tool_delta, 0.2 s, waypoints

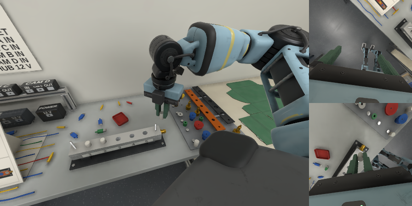R 27 303 304, 1 100 1, 89 0 -45, 16. L -399 150 -60, 0 100 0, 77 0 64, 110. Base. Head -40 40. Camera 442, 0 64 77, 100 0 0

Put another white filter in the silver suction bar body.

R461461496500499499493 L500501500 B500500500
